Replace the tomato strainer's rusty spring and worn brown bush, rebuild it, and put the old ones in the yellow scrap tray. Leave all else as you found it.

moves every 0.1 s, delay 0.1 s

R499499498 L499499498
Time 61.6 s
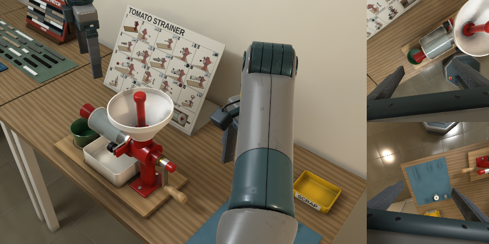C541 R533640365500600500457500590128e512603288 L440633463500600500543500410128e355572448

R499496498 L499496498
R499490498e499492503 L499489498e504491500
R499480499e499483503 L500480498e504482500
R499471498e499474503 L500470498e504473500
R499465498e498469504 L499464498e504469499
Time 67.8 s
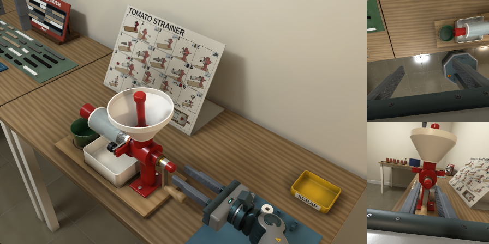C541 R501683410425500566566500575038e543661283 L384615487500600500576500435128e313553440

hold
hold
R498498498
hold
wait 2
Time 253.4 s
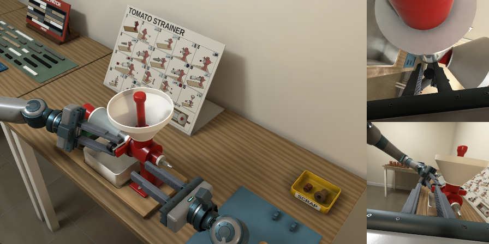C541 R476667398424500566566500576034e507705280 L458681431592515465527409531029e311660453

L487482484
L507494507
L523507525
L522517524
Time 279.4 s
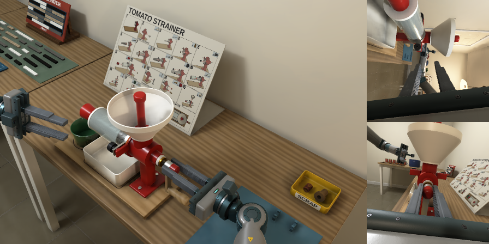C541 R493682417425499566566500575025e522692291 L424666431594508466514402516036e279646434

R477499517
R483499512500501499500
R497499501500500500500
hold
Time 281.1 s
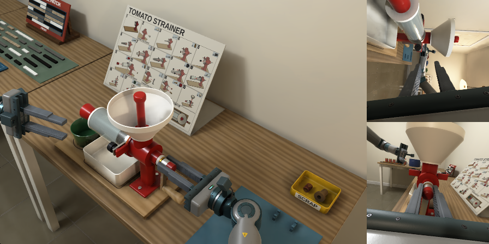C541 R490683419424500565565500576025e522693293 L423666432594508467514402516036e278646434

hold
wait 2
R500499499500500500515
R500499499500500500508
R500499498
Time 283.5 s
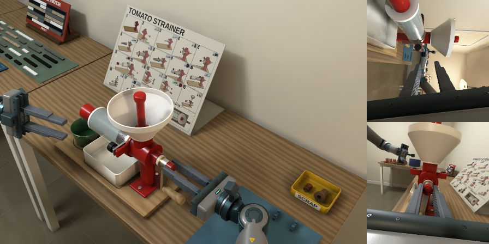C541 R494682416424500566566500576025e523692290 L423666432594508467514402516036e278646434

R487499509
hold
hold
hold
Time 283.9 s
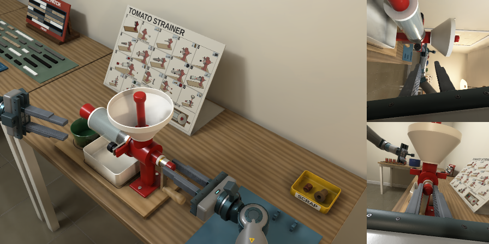C541 R494683416425500566566500575025e523692290 L424666431594508466514402516036e279646434

R493499503
R498499499
R501499497
R502499495
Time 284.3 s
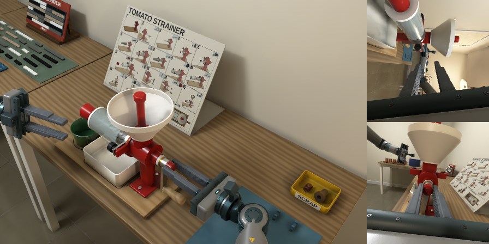C541 R494683416424500566566500576025e523692290 L423666432594508467514402516036e278646434

R502499496
R502499496500499500516
hold
hold
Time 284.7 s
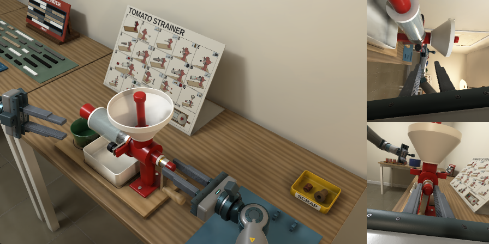C541 R494683416424500565565500576041e523692290 L423666432594508467514402516036e278646434

hold
R501499498
R508499492
R516498484
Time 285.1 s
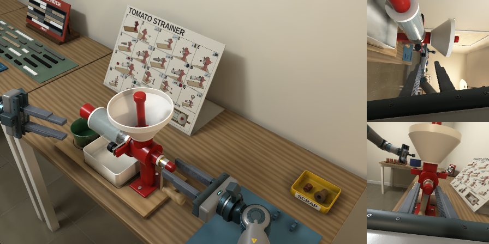C541 R495682415424500565565500576041e523692289 L423666432594508467514402516036e278646434

R526494472
R530487462
R528477456
R523468454
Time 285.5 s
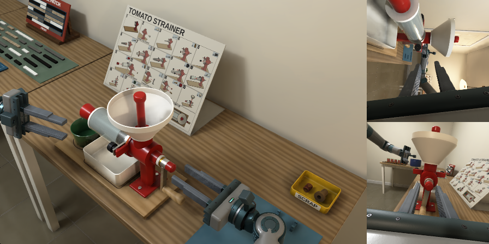C541 R502681407424500565565501576041e525690284 L423666432594508467514402516036e278646434

R515468460
R510474469
R505483481
R503491490
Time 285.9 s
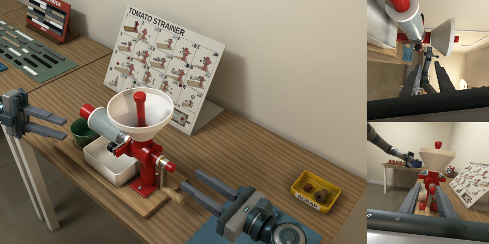C541 R507672395424501565565500576041e529684273 L423666432594508467514402516036e278646434

hold
hold
hold
hold
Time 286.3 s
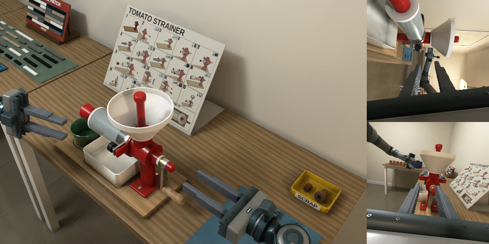C541 R508670393424500565565500576041e529683271 L423666432594508467514402516036e278646434

hold
hold
hold
hold
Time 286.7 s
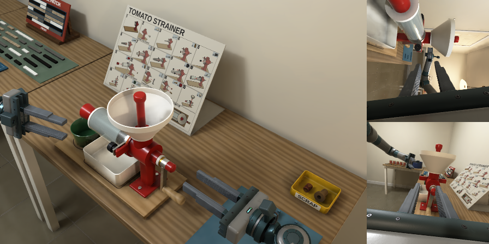C541 R508670393424500565565500576041e529683271 L423666432594508467514402516036e278646434

hold
hold
hold
hold
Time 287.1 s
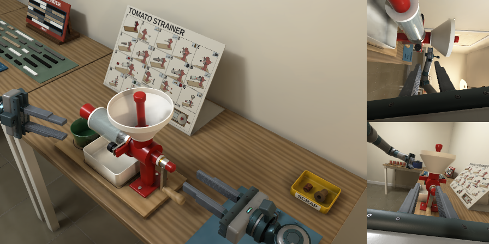C541 R508670393424500565565500576041e529683271 L423666432594508467514402516036e278646434

done
